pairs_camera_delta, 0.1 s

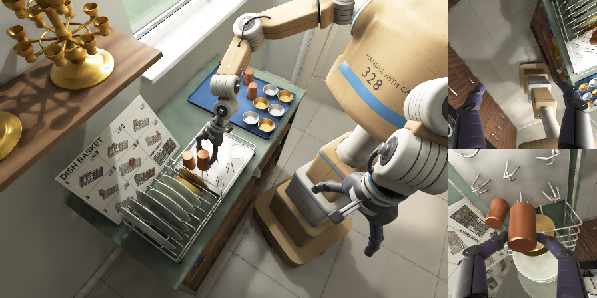R -80 28 975, -37 69 62, 57 70 -44, 42, tips 0 -29 146, 0 29 146. L 238 140 516, 0 53 85, -52 -73 45, 126, tips 0 75 146, 0 -74 147. Base. Camera 1848, 1 -53 -85

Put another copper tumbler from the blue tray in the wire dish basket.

R: position x=-2 y=+6 z=+7 rotation rx=+0.1 ry=-0.3 rz=+0.3 grip=-15 thumb thumb_x=+0 thumb_y=+12 thumb_z=-3 index index_x=+0 index_y=-19 index_z=-5 | L: position x=+0 y=+0 z=+0 | base forward=+0 left=+0 turn_left=+0.0
